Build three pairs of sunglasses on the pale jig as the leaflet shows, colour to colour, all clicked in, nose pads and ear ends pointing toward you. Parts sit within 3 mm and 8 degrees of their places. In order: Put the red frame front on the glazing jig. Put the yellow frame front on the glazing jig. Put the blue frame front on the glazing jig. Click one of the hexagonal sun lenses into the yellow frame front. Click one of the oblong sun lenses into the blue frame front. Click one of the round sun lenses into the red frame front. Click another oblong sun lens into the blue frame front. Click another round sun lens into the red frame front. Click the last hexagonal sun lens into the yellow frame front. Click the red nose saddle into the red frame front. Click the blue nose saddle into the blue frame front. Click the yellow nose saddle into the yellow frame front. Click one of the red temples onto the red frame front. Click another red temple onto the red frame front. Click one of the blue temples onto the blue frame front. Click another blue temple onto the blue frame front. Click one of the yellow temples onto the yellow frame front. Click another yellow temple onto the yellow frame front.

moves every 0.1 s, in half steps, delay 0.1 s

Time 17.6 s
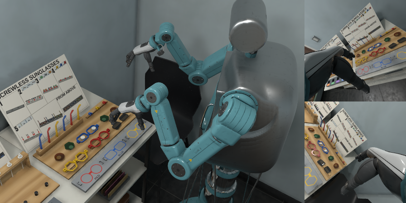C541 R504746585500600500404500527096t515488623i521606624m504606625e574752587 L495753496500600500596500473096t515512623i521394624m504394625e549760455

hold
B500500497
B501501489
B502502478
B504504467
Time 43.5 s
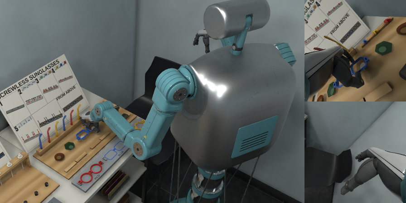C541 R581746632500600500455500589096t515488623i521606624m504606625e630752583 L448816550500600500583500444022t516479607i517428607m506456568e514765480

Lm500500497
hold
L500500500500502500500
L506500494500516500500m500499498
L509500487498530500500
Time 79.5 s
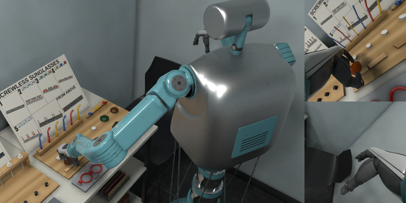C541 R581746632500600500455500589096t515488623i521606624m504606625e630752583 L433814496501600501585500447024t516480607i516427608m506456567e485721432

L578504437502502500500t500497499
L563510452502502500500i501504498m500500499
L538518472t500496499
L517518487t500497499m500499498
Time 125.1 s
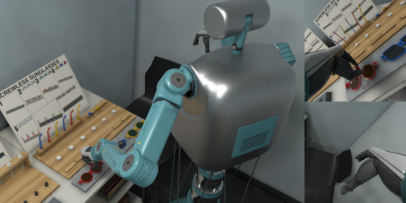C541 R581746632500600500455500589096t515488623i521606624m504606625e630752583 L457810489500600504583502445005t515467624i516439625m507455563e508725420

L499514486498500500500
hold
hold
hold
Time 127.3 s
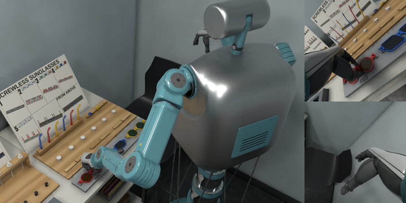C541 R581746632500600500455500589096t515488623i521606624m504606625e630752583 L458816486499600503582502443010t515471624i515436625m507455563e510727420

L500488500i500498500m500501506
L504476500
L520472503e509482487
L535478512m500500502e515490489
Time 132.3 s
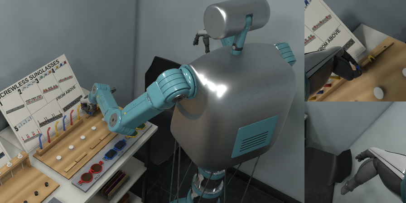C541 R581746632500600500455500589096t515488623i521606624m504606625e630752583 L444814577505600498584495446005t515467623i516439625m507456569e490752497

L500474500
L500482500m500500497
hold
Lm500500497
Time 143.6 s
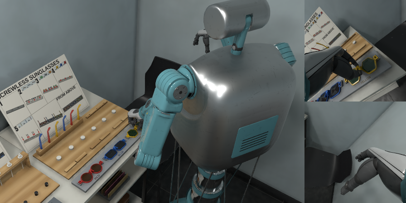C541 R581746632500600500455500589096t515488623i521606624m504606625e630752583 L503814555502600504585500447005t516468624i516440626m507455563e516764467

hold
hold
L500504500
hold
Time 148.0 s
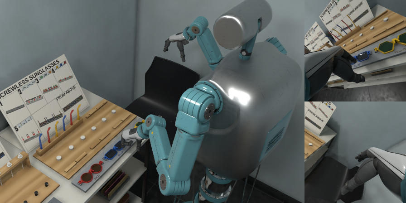C541 R546746616500600500427500568096t515488623i521606624m504606625e609752586 L498808517501600504598500479043t515493627i515412628m506456574e540764438

hold
Lt500508498
hold
hold
hold
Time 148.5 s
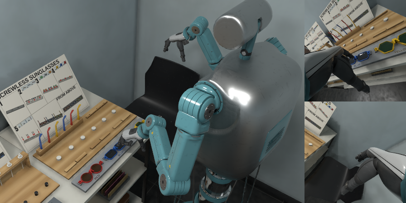C541 R546746616500600500427500568096t515488623i521606624m504606625e609752586 L498808517501600504598500479072t515512623i515395624m506456574e540764438

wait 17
L500478500500502504500t500489502i500510502
L502452500502504508500t500484501i500516500
L502426498505508510500t500485498i500515497
L498408500505510514500t500489493i500511490
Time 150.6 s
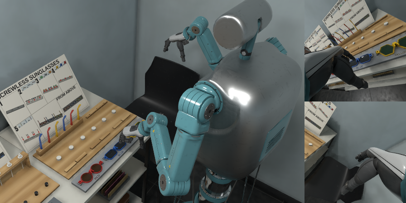C541 R546746616500600500427500568096t515488623i521606624m504606625e609752586 L499802517498600506597504477052t515500624i515408625m506456574e540764437

L477410509505510516500t500489486i500511484e468496506
L453428523505510516500t501490485i501511487e453496517
L428458533505510516500t501489489i501510493e447492523
L412484542505510516500t501488495i501510498e449490523
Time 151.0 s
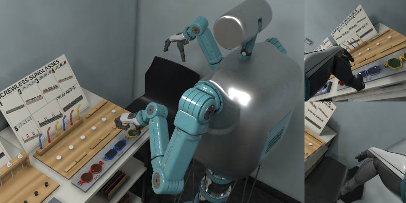C541 R546746616500600500427500568096t515488623i521606624m504606625e609752586 L491784520487599510594516470030t516485610i516424609m506456574e534763438

L407498544505510516500t501490498e449488523
L405502544507510516500t501491499i501505499e451488523
L405502544507510516500t500498500i500501500e455488525
L405502544507510516500t499504500i500503499m500500499e458486527
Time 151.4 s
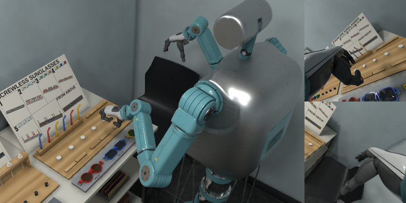C541 R546746616500600500427500568096t515488623i521606624m504606625e609752586 L471784529477596515589527464014t517473606i517432608m506456574e523760443

L407500544507510516500t499504500i500502500m501500500e458484529
L406502542507510518500t500498500i500503500m500500501e460482533
L404502542505510518500m500500501
L406502542505510516500t501496500
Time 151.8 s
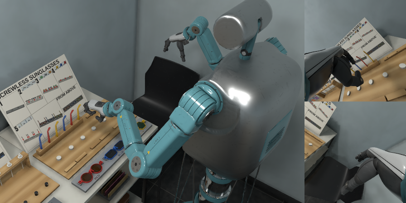C541 R546746616500600500427500568096t515488623i521606624m504606625e609752586 L451784539467592520583539460014t517475607i517434608m506457574e514757449

L414504541507510514500t500500499i500501500
L426506537507510514500t500498499i500504499m500500498
L448510527505506510500t500501500i500501500m500499500
L467512516502502506500t500498500i500502499m500500499
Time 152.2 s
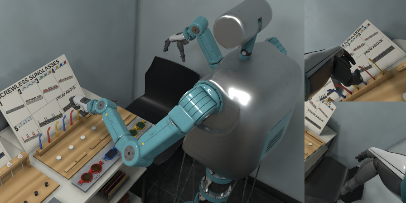C541 R546746616500600500427500569096t515488623i521606624m504606625e609752586 L433784547460588526576548456010t517472606i518437607m506457573e507753458

L485510509i500499500m500500501
hold
hold
hold
L494518504
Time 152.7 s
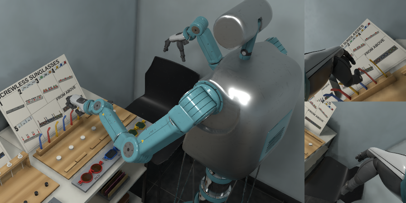C541 R546746616500600500427500568096t515488623i521606624m504606625e609752586 L430785549458587527575550456009t517470606i518436607m506457574e506752462

L489532511
L487532511
L491524509
hold
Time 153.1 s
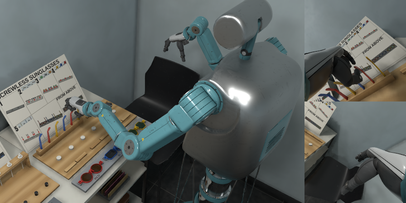C541 R546746616500600500427500568096t515488623i521606624m504606625e609752586 L428790550458587527575549456009t517470606i518436607m506456574e506752466

L498504500
hold
hold
Lt501498500i500502500
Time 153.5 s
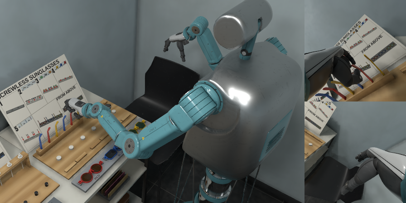C541 R546746616500600500427500568096t515488623i521606624m504606625e609752586 L427792550458587527575549456009t517470606i518436607m506456574e507752467

L500498502t501496500i501504500
Li500504500
Lt500497500i500505500
Lt500498500i500504500
Lt500498500i501505500
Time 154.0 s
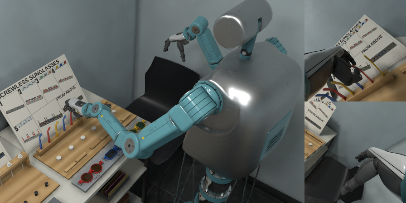C541 R546746616500600500427500568096t515488623i521606624m504606625e609752586 L427792551458587527575550456004t518467606i518439607m506456574e507752468

Lt500498500i501505500
Lt500497500i501505500
L500498500t500501500i499500500
L500488500t500499499i500501499m500500499
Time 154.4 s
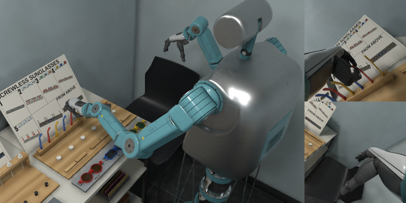C541 R546746616500600500427500568096t515488623i521606624m504606625e609752586 L427792551458587527575550456000t518465606i519445608m506456574e507752468

L500476500t500497497i500503497m500500497
L500468500t501497498
L502464500t501496498i501504498m500500497
L502468500m500500497e485492487
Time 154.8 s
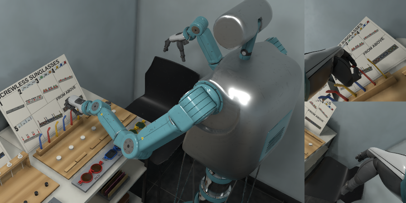C541 R546746616500600500427500568096t515488623i521606624m504606625e609752586 L427788551458587527575550456000t518464605i519445607m506456572e505752466

L502474500t500497499m500500497
L500486500m500500497
Lt500496499m500500497
L500500500
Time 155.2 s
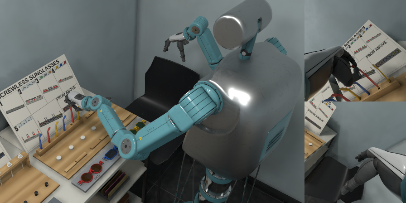C541 R546746616500600500427500568096t515488623i521606624m504606625e609752586 L428782551458587527575550456000t518464605i519446607m506456568e503750464

Lm500500497
L502500496
L505500480
L511502457m500499498
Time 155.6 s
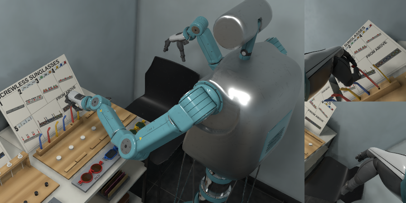C541 R546746616500600500427500568096t515488623i521606624m504606625e609752586 L428782550458587527575550456000t518464606i519446607m506456564e503750464

L518502431
L522502410498500502500
L524504402
L526504400498502500500
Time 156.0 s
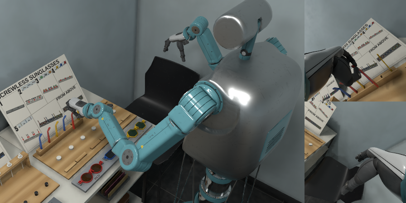C541 R546746616500600500427500568096t515488623i521606624m504606625e609752586 L431782537458587526575550456000t518464606i519446607m506455563e506752450

L526504400e520476397
L526504400e522470400
L524504400
L526504400
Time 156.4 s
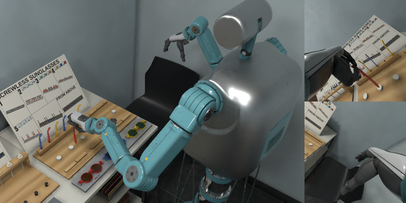C541 R546746616500600500427500568096t515488623i521606624m504606625e609752586 L437783516458587526574550454000t518464606i519446607m506455563e510748428

L526504400498500502500
L526504400
L526504400
L524504402498500500500
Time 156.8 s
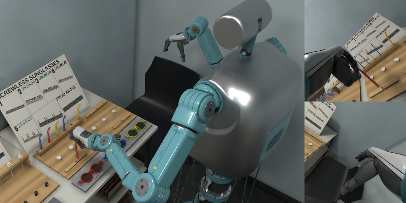C541 R546746616500600500427500568096t515488623i521606624m504606625e609752586 L443784494457587526573550454000t518464606i519446607m506455563e519740410

L522506410
L519510423
L513516447
L506520474
